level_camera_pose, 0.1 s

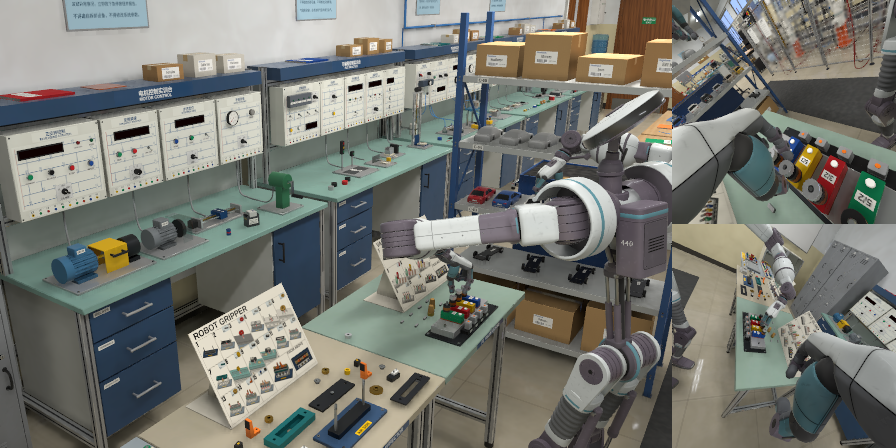R 881 785 2517, 0 100 0, -93 0 -36, 22, tips 24 29 133, 25 88 135, 9 54 92. L 472 1054 2198, 0 100 0, -91 0 -42, 9, tips 9 -36 153, 35 -77 155, 9 -55 87. Base. Camera 1169, 0 34 94, 100 0 0
R720696879500600500407500464022t500500500i500500500m500500500 L618763800500600500409500458009t500500500i500500500m500500500 B500500500

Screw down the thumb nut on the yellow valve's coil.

Rm500499500 L618763800500600500409500458014t512503500i489498500m500500499
